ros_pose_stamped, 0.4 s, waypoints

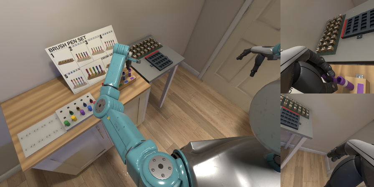R 484 -297 302, 0 0 -100, 100 0 0, 96, tips 15 -12 123, 21 106 124, 4 106 125. L 675 286 138, 1 0 -100, -98 18 -1, 10, tips 15 -34 124, 24 -59 125, 7 -59 125. Base. Camera 53 309 742, 56 -11 -82, -10 -99 6
right_pose: {position: {x: 0.4840, y: -0.2966, z: 0.3020}, orientation: {x: 0.707, y: 0.707, z: 0.001, w: 0.002}}
right_gripper: {position: 0.0960}
right_thumb: {thumb_x: 0.0150, thumb_y: -0.0119, thumb_z: 0.1231}
right_index: {index_x: 0.0212, index_y: 0.1056, index_z: 0.1243}
right_middle: {middle_x: 0.0040, middle_y: 0.1062, middle_z: 0.1253}
left_pose: {position: {x: 0.6746, y: 0.2856, z: 0.1378}, orientation: {x: -0.641, y: 0.768, z: -0.004, w: 0.001}}
left_gripper: {position: 0.0104}
left_thumb: {thumb_x: 0.0153, thumb_y: -0.0340, thumb_z: 0.1241}
left_index: {index_x: 0.0238, index_y: -0.0593, index_z: 0.1253}
left_middle: {middle_x: 0.0069, middle_y: -0.0595, middle_z: 0.1254}
base: {forward: 0.0000, left: 0.0000, turn_left: 0.000}

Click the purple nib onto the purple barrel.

right_pose: {position: {x: 0.4835, y: -0.2965, z: 0.3024}, orientation: {x: 0.707, y: 0.707, z: 0.000, w: 0.000}}
left_pose: {position: {x: 0.6812, y: 0.2762, z: 0.1377}, orientation: {x: -0.641, y: 0.767, z: -0.009, w: 0.006}}
left_gripper: {position: 0.0000}
left_thumb: {thumb_x: 0.0171, thumb_y: -0.0541, thumb_z: 0.1165}
left_index: {index_x: 0.0218, index_y: -0.0493, index_z: 0.1216}
left_middle: {middle_x: 0.0062, middle_y: -0.0502, middle_z: 0.1213}
base: {forward: 0.0001, left: -0.0001, turn_left: 0.000}
